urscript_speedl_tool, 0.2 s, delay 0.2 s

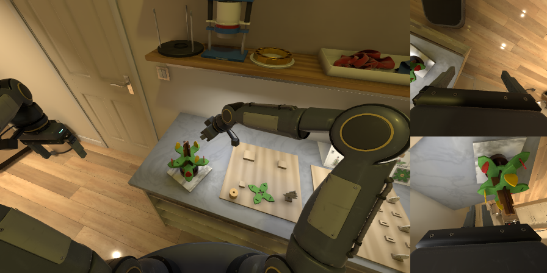R -2 496 496, -45 82 36, -63 0 -77, 14. L -474 423 334, 0 100 0, -100 0 -3, 110. Base. Camera 1586, 0 71 70, 100 0 0

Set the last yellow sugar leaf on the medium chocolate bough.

speedl(in_tool([0.068, -0.059, -0.032, 0.12, 0.01, 0.18]), a=5) # right
rq_move(223) # right
speedl(in_tool([-0.001, 0.002, 0.001, 0.00, 0.00, 0.00]), a=5) # left
rq_move(0) # left
set_base([0.000, 0.000, 0.00])
